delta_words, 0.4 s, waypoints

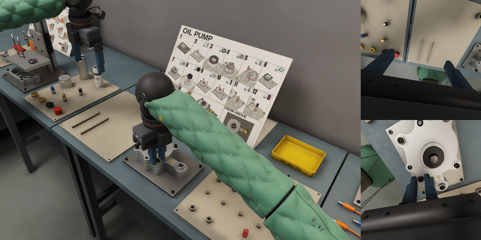R -47 537 530, 0 100 0, 77 0 64, 17. L -282 405 818, -1 100 0, 77 0 -64, 110. Base. Camera 1388, 2 61 79, 100 -3 0

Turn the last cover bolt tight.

R left 1 near 1 ccw 30 L right 0 B500500500
